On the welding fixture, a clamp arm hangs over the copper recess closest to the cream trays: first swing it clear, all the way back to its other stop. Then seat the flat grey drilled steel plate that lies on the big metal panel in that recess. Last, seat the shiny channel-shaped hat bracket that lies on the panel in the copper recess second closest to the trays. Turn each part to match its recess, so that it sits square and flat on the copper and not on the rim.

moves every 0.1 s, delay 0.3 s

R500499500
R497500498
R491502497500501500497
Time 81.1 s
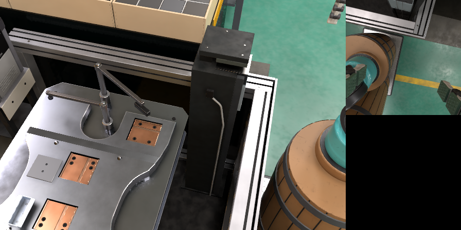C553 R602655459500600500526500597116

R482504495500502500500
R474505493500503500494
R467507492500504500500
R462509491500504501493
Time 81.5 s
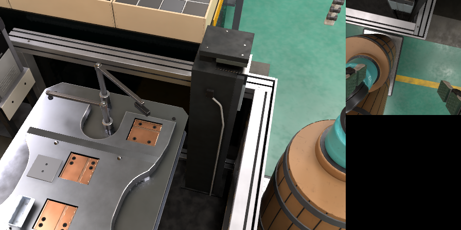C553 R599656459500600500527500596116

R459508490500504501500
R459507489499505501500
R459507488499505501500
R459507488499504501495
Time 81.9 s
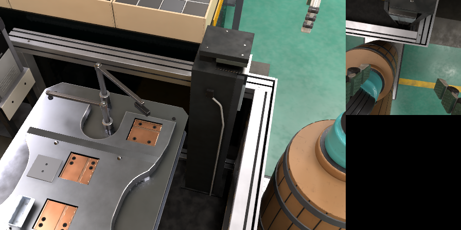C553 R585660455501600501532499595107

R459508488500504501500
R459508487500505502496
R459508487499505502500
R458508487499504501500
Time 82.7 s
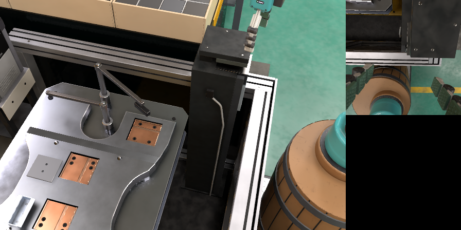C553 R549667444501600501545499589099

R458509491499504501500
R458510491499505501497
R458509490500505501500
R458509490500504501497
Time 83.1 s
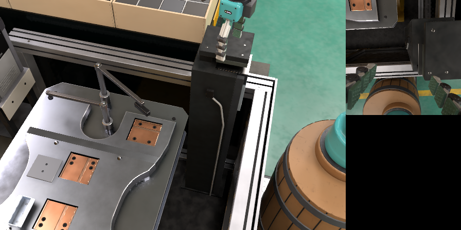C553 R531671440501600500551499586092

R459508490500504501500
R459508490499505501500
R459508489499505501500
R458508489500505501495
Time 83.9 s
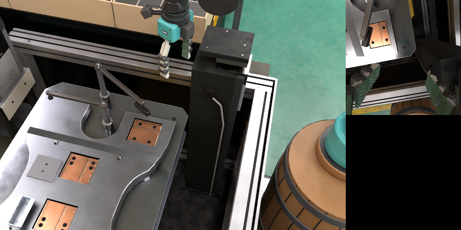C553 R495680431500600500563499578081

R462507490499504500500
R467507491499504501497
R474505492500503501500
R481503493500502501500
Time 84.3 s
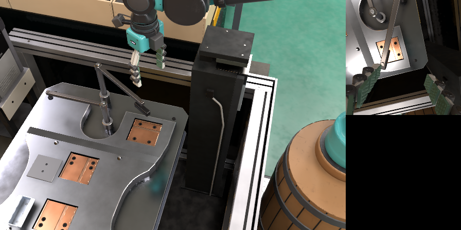C553 R477684426501600500568499574078

R489501496
hold
hold
hold
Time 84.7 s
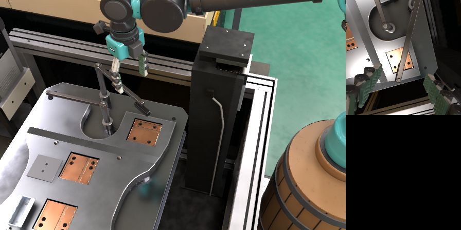C553 R466686423501600500571500571075

hold
hold
R502497500
hold
hold
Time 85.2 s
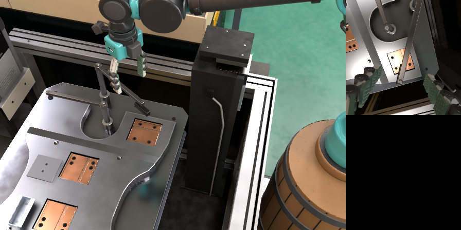C553 R466686423500600500571500571075

R501499500500500500497
R500500500
R499502501500500500490
R498506503
R498509504500500500490
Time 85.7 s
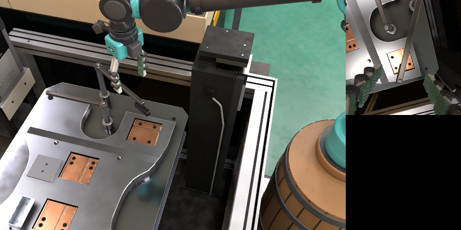C553 R466686423500600500571500571075

R497511504
R496512504500500500488
R496512504
R496512505500500500488
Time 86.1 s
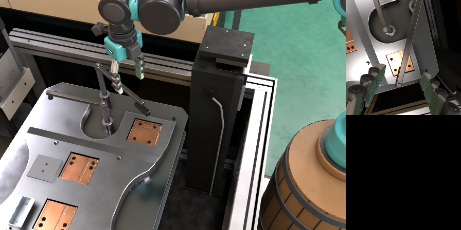C553 R465689424500600500571500571060

R496512505
R496512505500500500490
R497511504
R498510504500500501496
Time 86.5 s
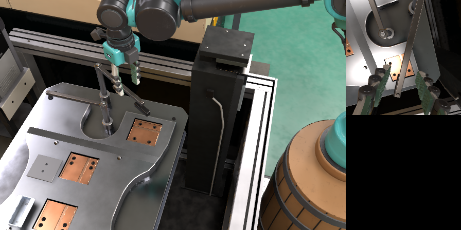C553 R463695426500600500571500571042

R499508503
R499505502
hold
hold
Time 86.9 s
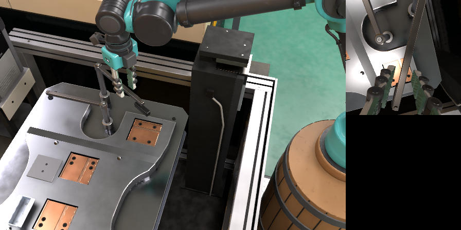C553 R461701428500600499571500571030

R501498500501501500488
hold
R501498499500500500500
hold
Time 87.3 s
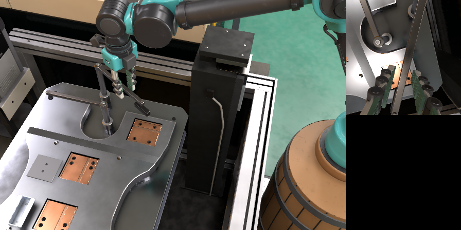C553 R461702428500600499571501571030

R501499500
hold
hold
hold
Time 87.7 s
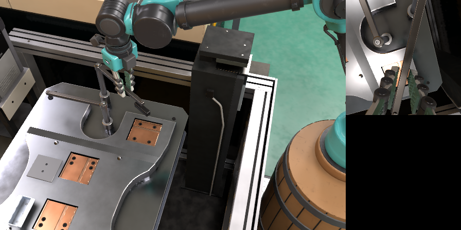C553 R461702428500600500571500570018

R500498499500501500500
R498498497500503500500
R497498496500504500500
R496498496500505499500
R496498496499505499500
R496498496499505500500
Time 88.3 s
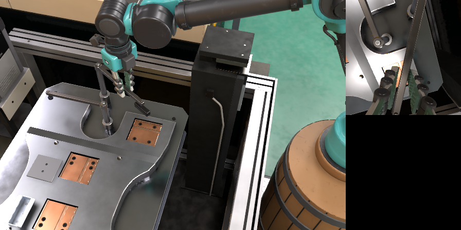C553 R460702428500600500572500569018

R496498496500505500500
R496498496500505500500
R496498496499505500500
R496498496499506500500
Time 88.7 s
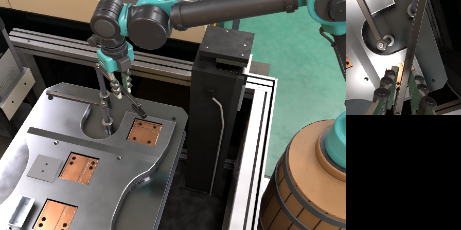C553 R458702427501600499577500563018

R496498496500505500500
R497499496500505500500
R497499497499505500500
R496498497499505500500
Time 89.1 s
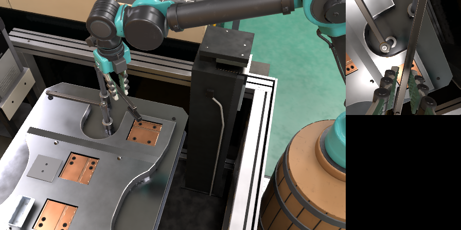C553 R456702425501600498582500557018

R496498497500505500500
R496499496500505500500
R496499497500505500500
R495498497499505500500
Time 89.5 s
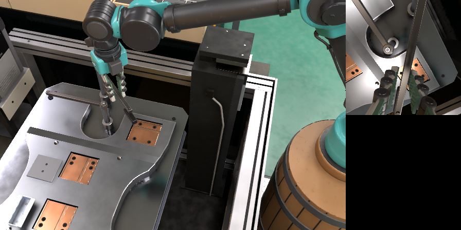C553 R454702424502600498586500551018

R495498498499506500500
R496499498499506500500
R496499498500505500500
R495499497500505500500
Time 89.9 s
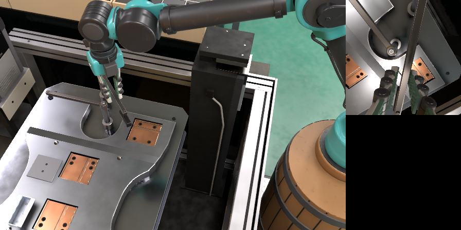C553 R452702422502600497590500544018

R495499497500505500500
R496498497499505500500
R496498498499505501500
R495498498499505501500
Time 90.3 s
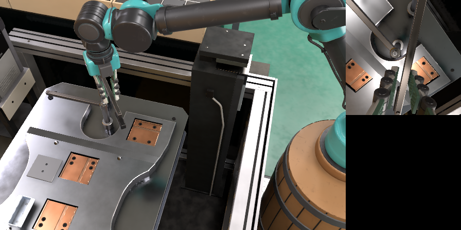C553 R450702421502600496593499537018

R495499498500505500500
R495499498500505500500
R495499498500505500500
R495498498499505500500
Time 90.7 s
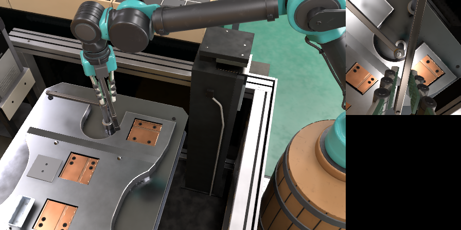C553 R447702420501600495596500530018

R495498498499505500500
R496498498500505500500
R495499498500505500500
R495499499499505501500
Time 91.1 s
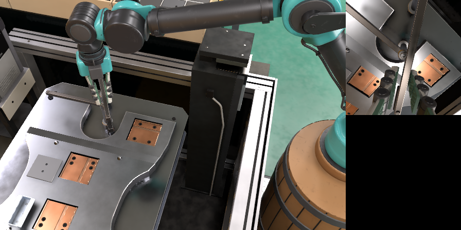C553 R445702420502600495597500522018

R495498499499505501500
R495498500499505500500
R495498499500505500500
R495498500500506500500
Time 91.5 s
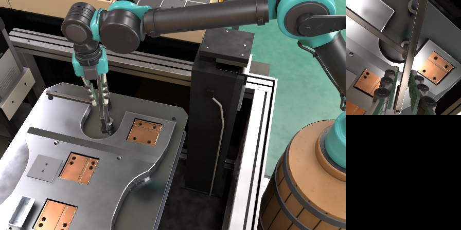C553 R442702419501600494599500515018

R495499499499506500500
R494499500499505500500
R495498500500505501500
R495498500500505501500
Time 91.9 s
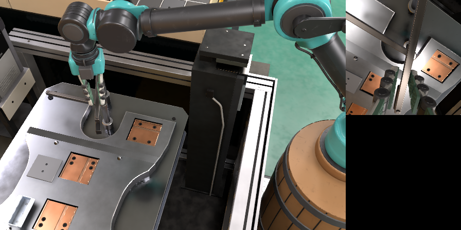C553 R440702419501600493600500507018

R495499499499505500500
R495499500499505500500
R495499500500505500500
R495499500500505500500
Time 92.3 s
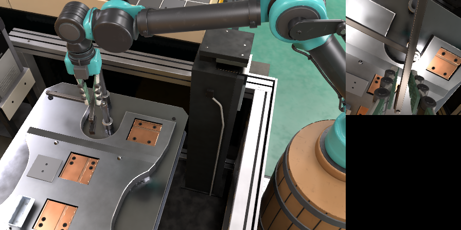C553 R437702419500600492600500499018

R494499500500505501500
R495498501499505501500
R495498501499505500500
R495498501500505500500
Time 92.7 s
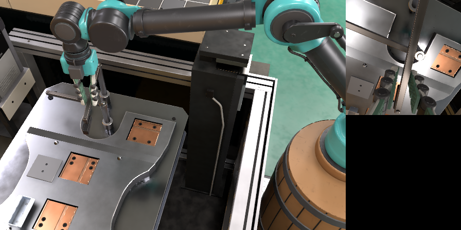C553 R435702419500600491600499492018

R495498501500505501500
R496498501499505501500
R496499501499506500500
R495498501500506500500
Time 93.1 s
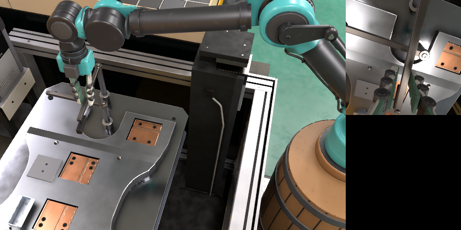C553 R432702419499600491599500484018

R494498501500505500500
R494498501499505501500
R495498502499505501500
R496498503500505500500
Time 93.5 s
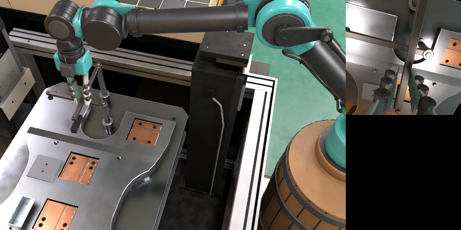C553 R430702420498599490597500476018

R496498503500505500500
R496499502500505501500
R495499502500505501500
R495499502499505500500
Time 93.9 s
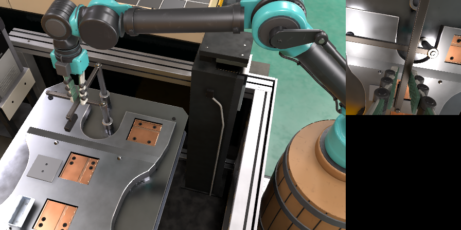C553 R427702420497599489595500469018

R495498502499505500500
R496498502500505501500
R496498502500505501500
R496498502500505500500
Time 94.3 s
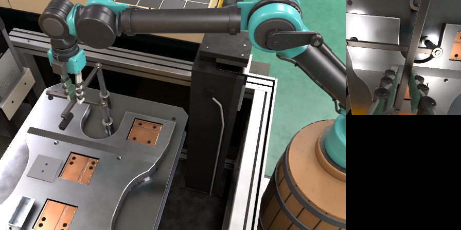C553 R425703421496599489592500462018

R496498502499505500500
R496498502499505501500
R496498503500506501500
R496498503500505501500
